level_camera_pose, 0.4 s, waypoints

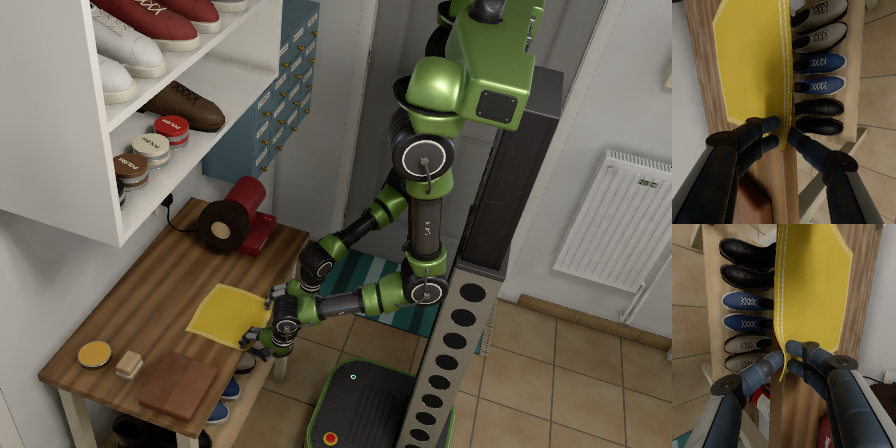R -34 1350 1201, -71 70 7, -70 -71 7, 0, tips 0 -7 146, 12 10 147, -12 10 147. L -84 1352 1049, -61 70 36, 61 71 -36, 3, tips 0 7 146, 12 -12 147, -12 -12 147. Camera 1358, 7 65 76, 99 -11 0
R492837550429570507430429507000t500500500i500500500m500500500 L479838512439570536561571464003t500500500i500500500m500500500

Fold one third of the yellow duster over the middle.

R492837550428570507431428507000t500506500i500495500m500496500 L479838513438569536560572465000t500493500i500509500m500509500
